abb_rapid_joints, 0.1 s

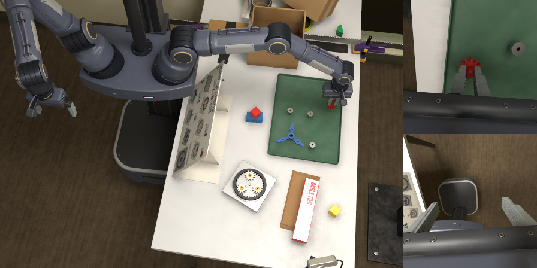R joints -14 11 5 95 -20 81 23, 408 -176 439, 0 0 -100, 0 -100 0, 110. L joints 93 61 7 40 -7 59 -85, 50 806 65, 0 1 -100, 6 -100 -1, 13. Torso joints 585. Base. Camera 1100 454 1792, -44 -9 -90, -13 99 -4
T_ROB_R: MoveAbsJ [-13.7,11.4,5.1,95.2,-20.2,80.7,23.3], vmax, fine, tool0;
T_ROB_R: g_MoveTo 110.0;
T_ROB_L: MoveAbsJ [93.4,60.8,7.2,40.1,-6.8,58.8,-85.2], vmax, fine, tool0;
T_ROB_L: g_MoveTo 12.8;
Set_torso [584.7];
Set_base [0.0,0.0,0.0];

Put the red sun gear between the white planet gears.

T_ROB_L: MoveAbsJ [91.7,52.9,6.6,50.2,-6.8,56.7,-82.0], vmax, fine, tool0;
T_ROB_L: g_MoveTo 0.0;
